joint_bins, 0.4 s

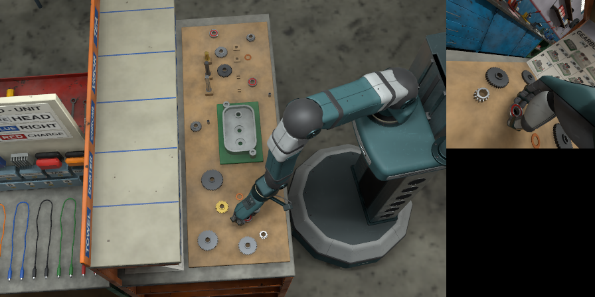R joints -18 59 118 -34 0, 512 162 33, 0 0 -100, 95 31 0, 30, tips 15 22 125, 24 67 126, 6 67 126. Torso joints 830. Camera 603 628 1827, -3 -37 -93, -98 19 -4

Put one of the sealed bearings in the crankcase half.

128 117 134 133 128 36 129 137 126 127 123 126 128 125 126 128
